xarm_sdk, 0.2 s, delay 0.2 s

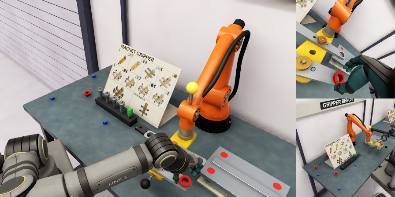R 444 -295 180, 0 0 -100, 100 0 0, 46, tips 13 10 104, 18 68 105, 4 69 105. Base. Camera 123 -597 782, 42 68 -60, 86 -52 1
arm.set_servo_cartesian([443.9, -295.0, 180.1, -179.8, 0.2, 89.9])
arm.set_gripper_position(486)
arm.move_thumb(12.9, 9.7, 104.5)
arm.move_index(18.1, 68.3, 104.8)
arm.move_middle(3.8, 68.6, 105.1)
base.move(0.0, 0.0, 0.0)

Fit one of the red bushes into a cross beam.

arm.set_servo_cartesian([444.0, -295.7, 182.9, -179.8, 0.2, 89.9])
arm.set_gripper_position(447)
arm.move_thumb(12.9, 13.7, 104.5)
arm.move_index(18.1, 65.3, 104.9)
arm.move_middle(3.8, 65.6, 105.1)
base.move(0.1, 0.0, 0.0)
